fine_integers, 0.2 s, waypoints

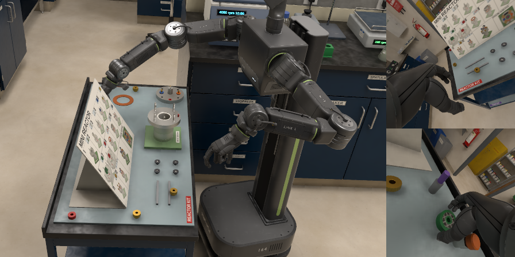R 715 -185 29, 0 -1 -100, 96 28 0, 57, tips 12 4 105, 20 74 105, 5 74 105, -8 34 56, -18 33 50. L 412 455 206, 0 0 -100, -100 0 0, 55, tips 13 -5 105, 20 -72 105, 5 -73 105, -8 -34 55, -18 -33 50. Base. Camera 903 1522 1146, -28 -77 -57, -95 29 8
71456,-18524,2902,18834,25098,-84,5723,1234,428,10465,1972,7376,10526,514,7446,10510,-818,3359,5556,-1779,3293,4965,41246,45508,20604,22173,-22239,-53,5463,1288,-534,10468,1994,-7241,10537,532,-7273,10483,-845,-3386,5539,-1808,-3283,5030,0,0,0

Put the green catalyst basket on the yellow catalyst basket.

71472,-18533,2889,18834,25092,-89,4653,1234,843,10465,1970,6713,10526,512,6785,10511,-822,3351,5550,-1803,3340,4925,41213,45465,20610,22173,-22237,-50,5496,1278,-535,10468,1998,-7249,10538,533,-7282,10486,-851,-3391,5486,-1787,-3285,5042,0,0,0
